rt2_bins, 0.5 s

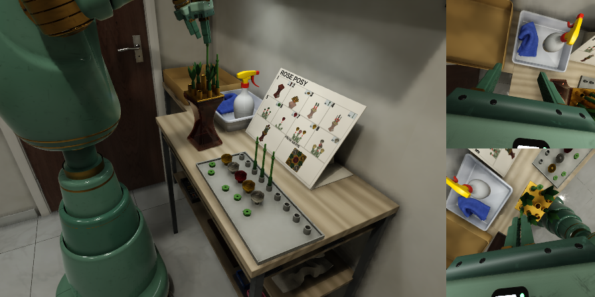R 489 10 1188, 9 -14 -99, -71 -70 3, 4. L 566 262 1162, 38 -4 -93, -12 -99 0, 70. Base. Camera -7 -906 1393, 45 72 -53, 85 -52 1

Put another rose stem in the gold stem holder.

0 130 129 117 128 128 128 255 128 128 128 128 128 128 92 128 128 128
